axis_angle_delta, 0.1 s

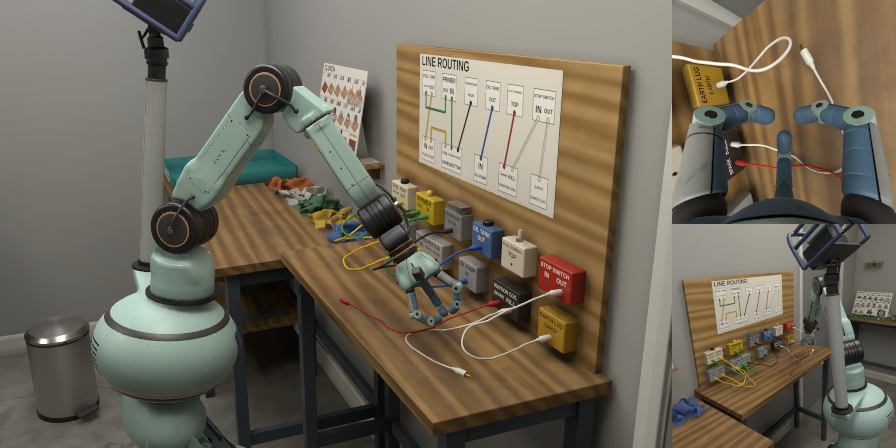R 440 -381 90, 40 -45 -80, -53 60 -60, 25, tips 0 -20 133, 17 10 132, -18 11 132. Base. Camera -231 -1573 714, 33 90 -29, 94 -35 -2

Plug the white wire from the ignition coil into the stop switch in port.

position: -2.0 -0.9 -1.2; rotation: -0.27 -0.10 -0.96 7.8; gripper: 2.5; thumb: 0.0 0.0 0.0; index: 0.0 0.0 0.0; middle: 0.0 0.0 0.0
